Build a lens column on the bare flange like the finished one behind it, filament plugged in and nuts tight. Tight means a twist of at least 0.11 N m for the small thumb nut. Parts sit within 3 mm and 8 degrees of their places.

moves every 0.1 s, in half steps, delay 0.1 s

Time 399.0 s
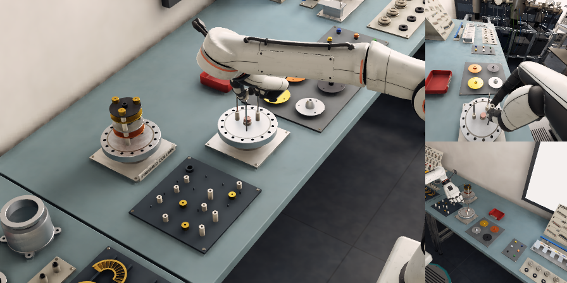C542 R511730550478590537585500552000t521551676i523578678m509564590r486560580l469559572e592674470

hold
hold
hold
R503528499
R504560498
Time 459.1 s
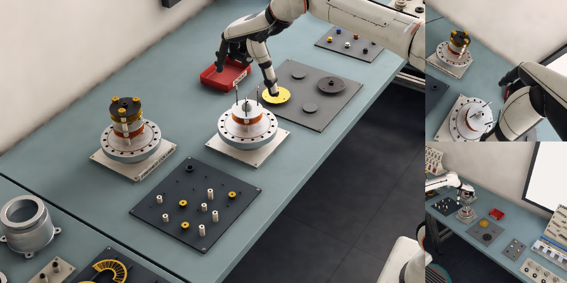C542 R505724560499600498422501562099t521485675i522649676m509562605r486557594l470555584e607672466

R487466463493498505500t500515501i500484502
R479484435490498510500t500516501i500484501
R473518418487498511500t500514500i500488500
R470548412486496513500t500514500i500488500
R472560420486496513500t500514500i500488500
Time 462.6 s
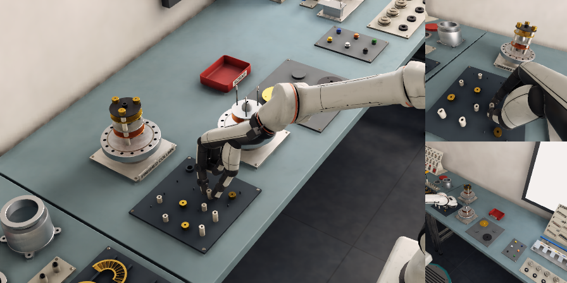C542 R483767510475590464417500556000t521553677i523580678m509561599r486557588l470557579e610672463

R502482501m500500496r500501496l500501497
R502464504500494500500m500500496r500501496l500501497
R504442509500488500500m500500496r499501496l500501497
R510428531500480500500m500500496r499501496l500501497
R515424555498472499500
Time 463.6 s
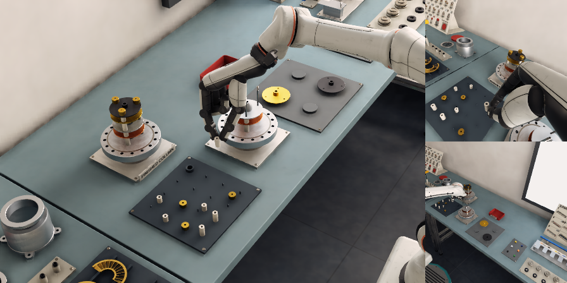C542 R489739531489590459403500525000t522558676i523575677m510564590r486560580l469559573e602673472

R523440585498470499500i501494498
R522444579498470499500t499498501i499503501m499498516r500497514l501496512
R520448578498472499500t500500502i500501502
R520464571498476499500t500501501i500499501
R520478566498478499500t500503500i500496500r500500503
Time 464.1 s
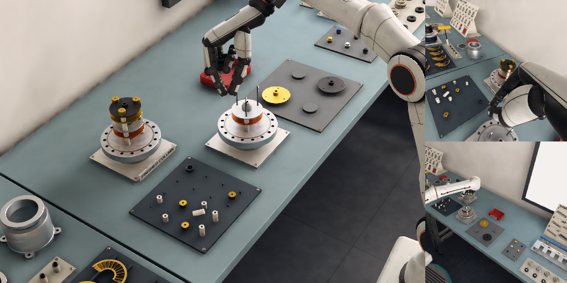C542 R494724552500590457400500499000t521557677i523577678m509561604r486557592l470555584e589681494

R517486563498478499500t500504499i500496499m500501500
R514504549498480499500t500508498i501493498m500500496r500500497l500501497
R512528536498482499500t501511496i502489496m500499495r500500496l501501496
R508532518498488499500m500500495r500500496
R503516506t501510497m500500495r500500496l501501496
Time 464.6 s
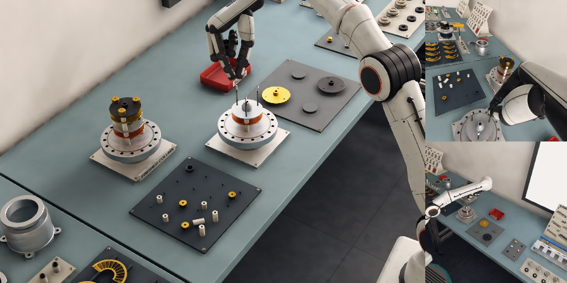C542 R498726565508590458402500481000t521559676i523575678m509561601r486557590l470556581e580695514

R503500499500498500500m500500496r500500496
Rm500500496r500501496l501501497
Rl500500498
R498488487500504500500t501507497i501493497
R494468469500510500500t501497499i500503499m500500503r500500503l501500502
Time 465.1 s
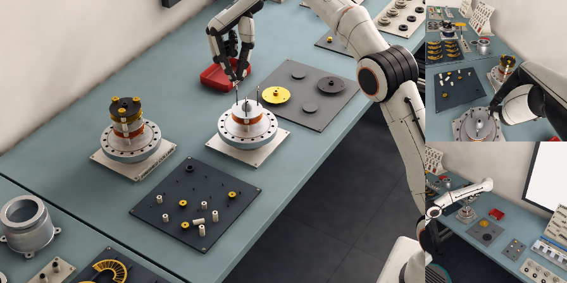C542 R498727566509590457402500480000t521559677i523575678m509562595r486558585l470557577e579697516

R494468450500514500500t500487500i498513500r500497505l500499502
R494490437502516501500t500485501i498514501m500497506r500497505l501497505
R495510428502518501500m500498506r500500503
R493520423502522501500t500495500i499505500r500501502l500500503
R493532420502524501500m500501502r500501502l500501502
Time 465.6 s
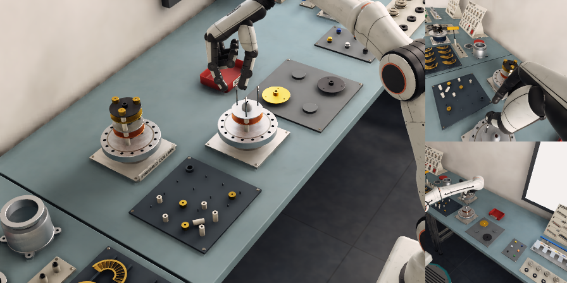C542 R496724551503590456400500494009t521544677i522589678m509560603r486556591l470554582e586684500

R493540415500524500500m500502502r500501502
R495542412502526501500l500501502
R494542409502528501500
R492540408502526501500r499500501
R491540410502526501500
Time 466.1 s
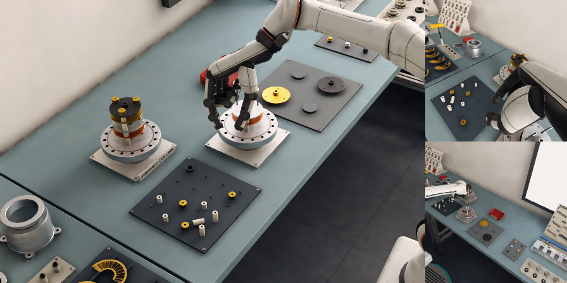C542 R493736528492590457402500518012t521543677i522591678m509562605r486557593l469556585e600673475

R492540406502526501500
R492538406502526501500
R489538406502528501500
R488542412502526501500
R489552418502526501500
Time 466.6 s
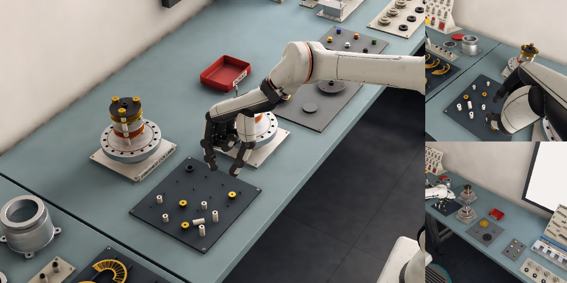C542 R491747503482590460409500542012t521543677i522591678m509562605r486557594l469556585e617672458

R491558440500524500500
R494556467499518502500
R498542487499510502500
R499520497
hold
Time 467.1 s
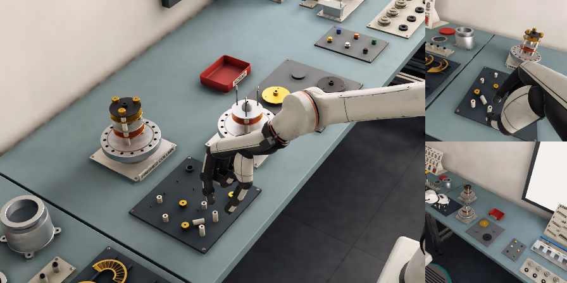C542 R489760493475590464417500556012t521543677i522591678m509562605r486557594l469556585e625673456

hold
hold
R493514501
R484528500
R486532501
R495526502t500503500i500497500
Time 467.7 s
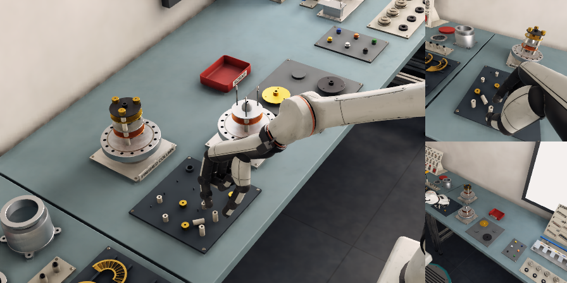C542 R487764492475590464417500556012t521543677i522591678m509562605r486557594l469556585e622673457

R502516501t500505500i501495500
R502506501
R500502500t500504500i500495500
Rt500504500i500495500
R503502499t500504500i500495500
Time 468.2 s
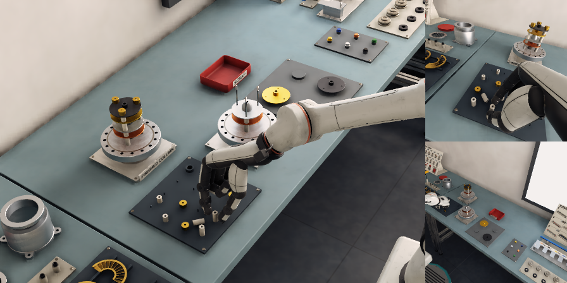C542 R486768493475590464417500556004t522548677i522585678m509562605r486557594l469556585e620673458

Rt500504500i501495500
Rt500500499i500499500
Rt500504498i501496498m500500499r500500499l501500499
Rt500508498i501492497m500500495r500500496l501500496
R500496500t501510498i502491497
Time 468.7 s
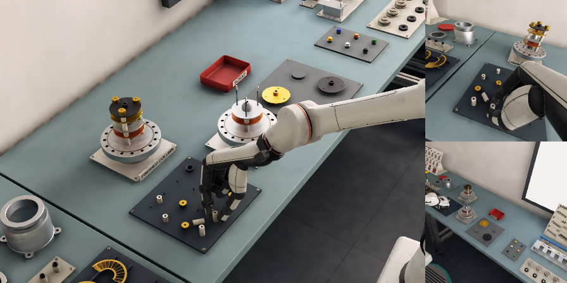C542 R486768492475590464417500556000t522550676i523581679m509562605r486557594l469556585e620673458

R499492502m500500495r500500496l501501496
R501486503i501491497m500500496r500500496l501501496
R502480501t501509497m500500496r500501496
R501460503502496501500m500500496r500501496l500501497
R500442512500488500500m500500496r500501496l500501497
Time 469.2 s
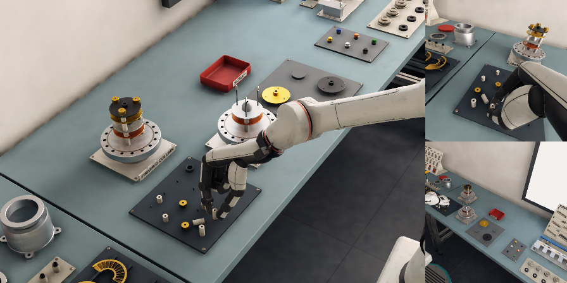C542 R486765493475590464417500556000t522552676i523580678m509562598r486557587l470557578e621673458

R504430537500480500500m500500496r500501496l500501497
R508432562500476500500m500500496r500501496l500501497
R511440582498474499500m500500496r500501497l500501497
R512452592498472499500m500501497r499502498
R512454596500472500500
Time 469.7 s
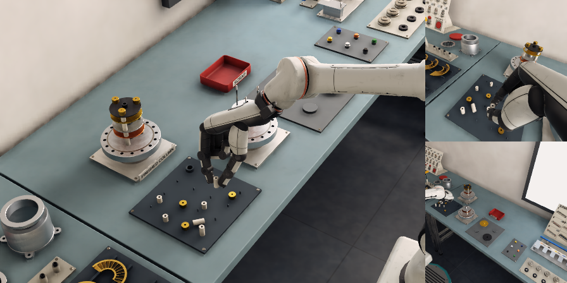C542 R487749504482590461409499541000t522552676i523580678m509563591r486558581l469559573e616672459

R514450593500474500500
R518448593498474499500r500502499
R520450590498472499500
R520452590498472499500
R519452591498474499500
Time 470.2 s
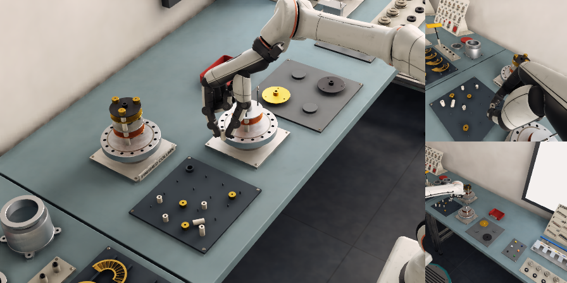C542 R490737526491590458402499520000t522552676i523580678m509564590r486561579l469559572e601673474

R518458593498474499500
R517460592498474499500
R514470584498476499500
R511482573501480498500
R510488568501482498500
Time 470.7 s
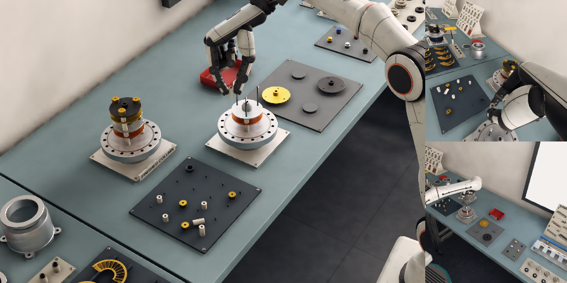C542 R495724552502590457400499493000t522552676i523580678m509564590r486561579l469559572e587683499

R509506553498484499500
R509528537498486499500
R506526517498490499500
R502510504t501506498i501494498m500500499
R501500498t501505499i501495499
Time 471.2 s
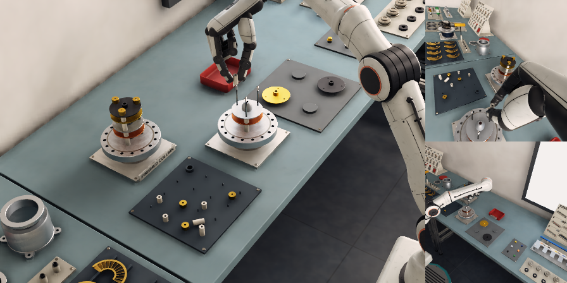C542 R497727565508590457402500480000t522552676i523580678m509564590r486561579l469559572e579696515

Rt500503499i500497499m500500501r500499502l501500502
Rm500499503r500499503l501499503
Rm500499504r500499503l501499503
Rm500499503r500499502l501499502
R499498497
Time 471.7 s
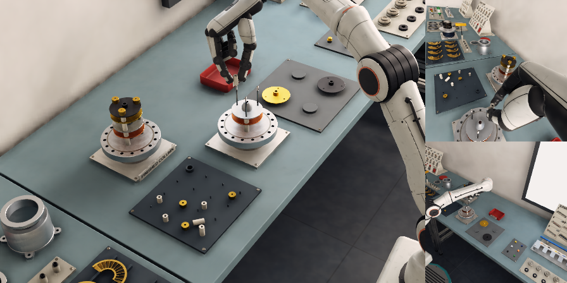C542 R497727565509590457402500480000t522552676i523581678m509563592r486560582l469558575e579696515

hold
hold
hold
R503504499m500500502r500500501l500500501
R503510502
R503512502
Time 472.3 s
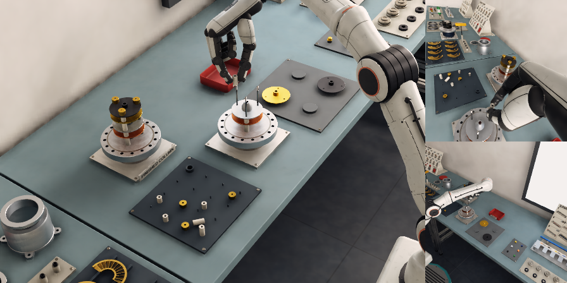C542 R497727565509590457402500480000t522552676i523581678m509562594r486559584l469558576e579696515

R502514501
hold
R501502498
hold
hold
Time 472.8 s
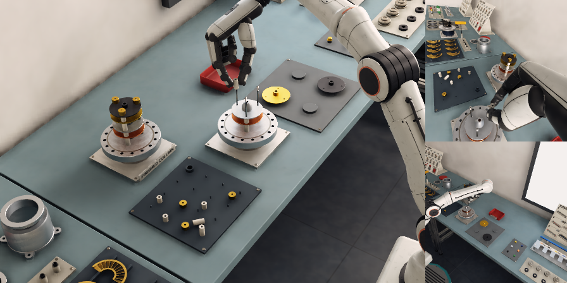C542 R497730565509590457402500480000t522552676i523581678m510562595r486559584l469558577e579696515

R500524496
R500552496
R499562497t501505499i501496499m500500499l501500500
R498554499t501504499
R500532500t500502500i500499500m499500500l500500499
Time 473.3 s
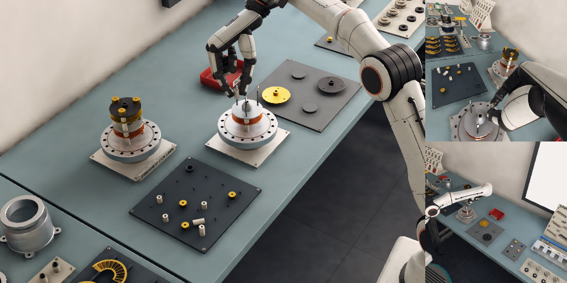C542 R497740565509590457402500479000t522551676i523580678m510562595r486559584l469558577e580695514

R501510498t500500499i500501500m500500501l499500500
Rt500499500i500502500
Rt500498500i499503500
Rt500498500i499504500l501500500
Rt500495500i499506500m500500501r500500501l501500501
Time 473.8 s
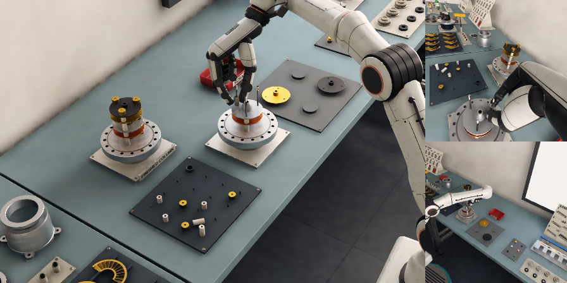C542 R497744565509590457402500479002t522548677i523581678m510562596r486559584l468558576e580694513

Ri499506500m500500503r500498504l501498504
Rm499501505r500498507l501498504
R501492498m499501505r500499506l501498504
R501470498i500501500m499500503l501500502
R502442497t500499500i500502500m500500503r500500503l501500503
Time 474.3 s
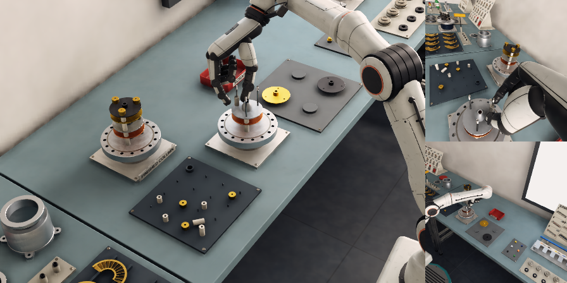C542 R497743565509590457402500480010t521544677i522588678m509563601r486557591l470555581e580694513

R503418495
R502410485m500500502l500500502
R493444452m500499502
R484486419
R477514399
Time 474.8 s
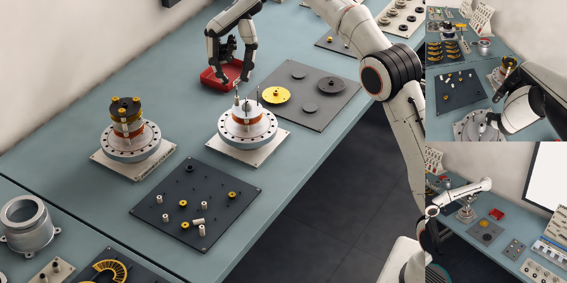C542 R496726561508590458402500480012t521543676i522590678m509562604r486557594l470555584e580693511

R474522400500502500500
R475528403
R475532406
R474532407
R475532406
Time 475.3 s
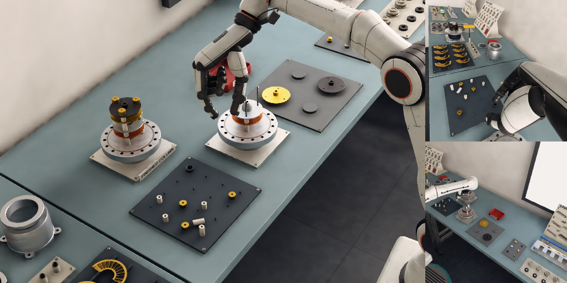C542 R490732534509590457402500480012t521543676i522590678m509562605r486557594l470555584e586680492

R480532406
R482534407
R479534408
R475534406499502502500
R478534409
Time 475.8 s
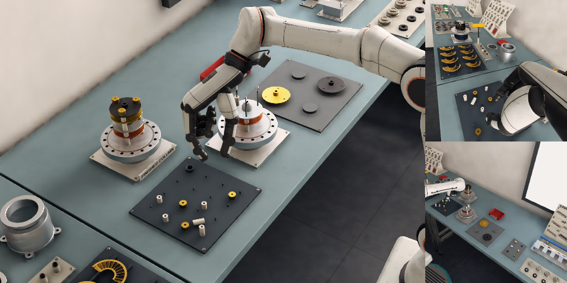C542 R483742509509590457402501480012t521543676i522590678m509562605r486557594l470555584e591675479

R483538408
R488544412
R489548418
R490552444
R494552474
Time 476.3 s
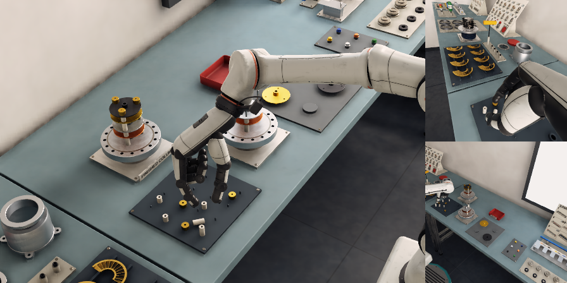C542 R479753485509590457402501481012t521543676i522590678m509562605r486557594l470555584e596674471

R497534494499502502500
R501512498
hold
hold
hold
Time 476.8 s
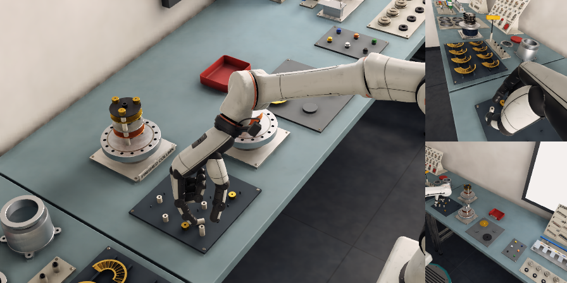C542 R478761481508590457402500481012t521543676i522590678m509562605r486557594l470555584e595674471

hold
R501498503
hold
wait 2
R495514497
R490528494
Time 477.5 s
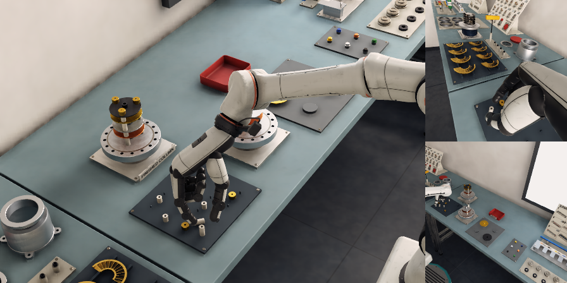C542 R478761481508590457402500481012t521543676i522590678m509562605r486557594l470555584e595674471

R493532496
R501526498t500502500i500499500
R503516499t500505500i500497500
R503506499
Rt500504500i500496500
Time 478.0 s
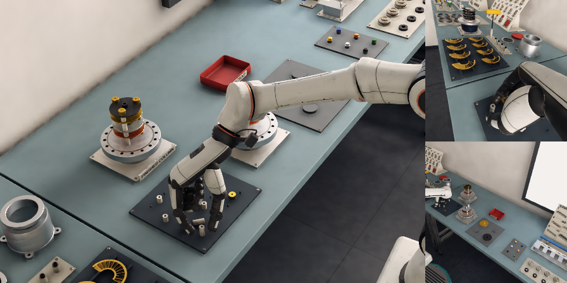C542 R476768480508590457402500481009t521545677i522589678m509562605r486557594l470555584e592675473

R504500500t500504500i500496500
Rt500504500i500496500
Rt500504500i500496500
Rt499504500i500496500
Rt500499500i501496500
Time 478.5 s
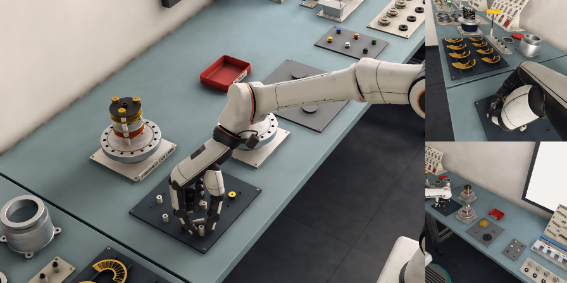C542 R476768480508590457402500481000t522551677i522584678m509562605r486557594l470555584e592674472

R502498501t500502499i500498499
R502494501t501507498i501495498m500500497r500500497l500501498
R502490501t501511497i501492497m500499495r500500496l501501496
R502486501m500500495r500500496
R503480502500502500500m500500495r500500496l501501496
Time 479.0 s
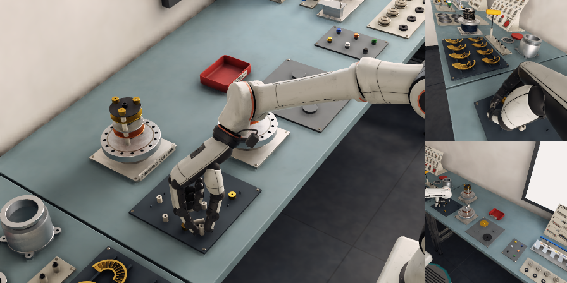C542 R476767481508590457402500481000t522553676i523582678m509562602r486557591l470556582e592674472

R504458505500508500500m500500496r500500496l501501497
R511438513500516500500m500500496r500500496l500501497
R524432539502526501500m500500496r500501496l500501497
R536436566502534501500m500500496r499501496l500501497
R541448581500538500500m500500496r499501496l500501497
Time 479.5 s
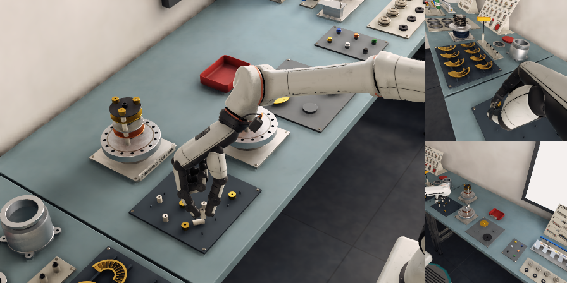C542 R479756485502590457400500494000t522553676i523582678m509562595r486557585l470558577e600673468

R542460584498538499500m500500496l500501497
R543460586501538498500m500501497r500502498
R543458586501536498500
R542460584501536498500m500501498r500502498l500500499
R544464585501538498500
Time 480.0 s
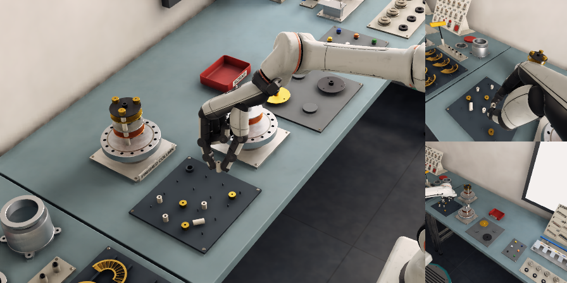C542 R489743509486590458404499529000t522553676i523582678m509563590r486559581l469559573e612672462

R544462589501538498500
R544462589502536497500
R544462589502536497500
R544460589503538499500
R544460589503538499500
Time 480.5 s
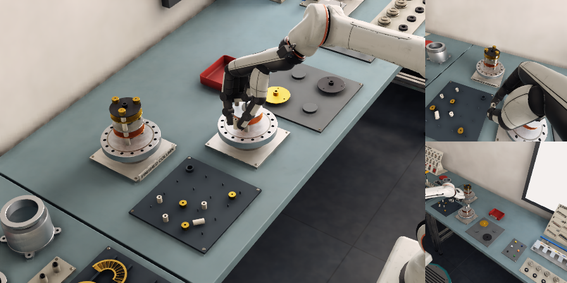C542 R501733534473590465421500561000t522553676i523582678m510564589r486560579l469559572e615672457

R544462592501538498500
R544466592501538498500
R543474586501538498500
R534498565504532498500
R518522540504522498500
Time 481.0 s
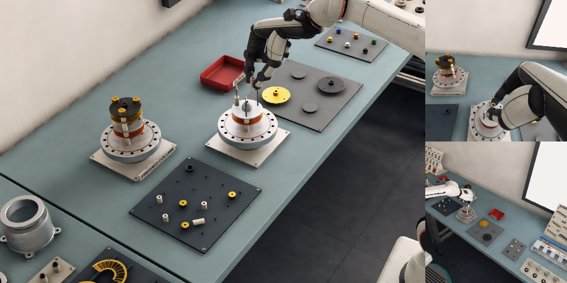C542 R513723559462589476447500585000t522553676i523582678m510564589r486560579l469559572e614672458

R507522520501512498500
hold
R500502500
hold
hold
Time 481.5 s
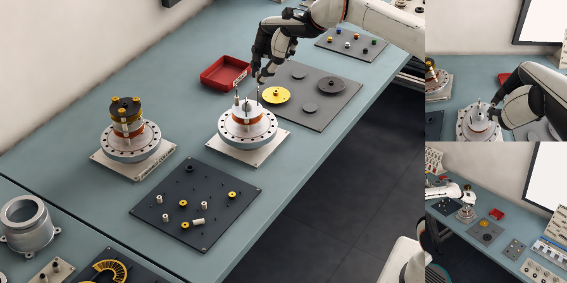C542 R516726565461590481456500590000t522553676i523582678m510564589r486560579l469559572e613672458

hold
hold
R501502498
hold
hold
hold
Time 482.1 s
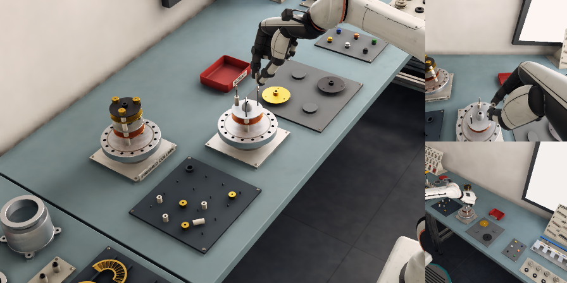C542 R516727565461590481456500590000t522553676i523582678m510564589r486560579l469559572e613672458

R500506500
R498514499
R499518497
R499516497
R501508498
hold
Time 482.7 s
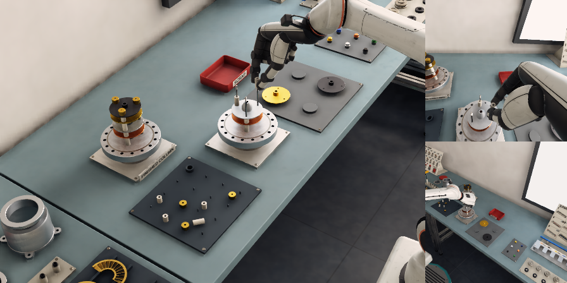C542 R515730565461590481456500590000t522553676i523582678m510564589r486560579l469559572e613672458

hold
hold
R500526500
R500554500
R501566498
